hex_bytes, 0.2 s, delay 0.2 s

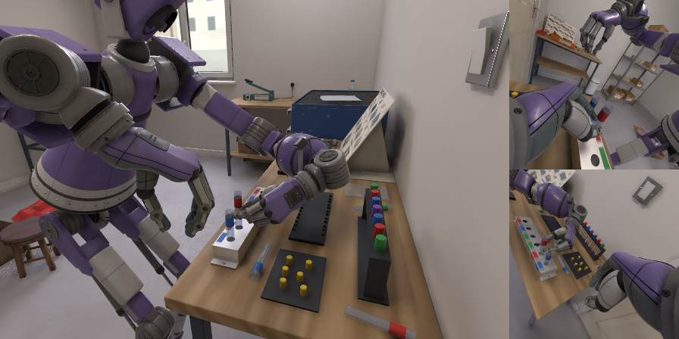R -110 206 332, 0 100 0, 98 0 19, 19, tips 15 30 125, 21 64 125, 4 64 125, -12 64 122. L -35 311 529, -82 49 28, 33 1 94, 4, tips 15 -33 124, 16 -59 125, 7 -45 63, -10 -43 56. Base. Camera 1190, -1 37 93, 100 2 0

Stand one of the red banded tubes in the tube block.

800800800800800800CC08008008008008008008008008008008008007CF80281A800800800FFF800800800800800800800800800800800800800800800
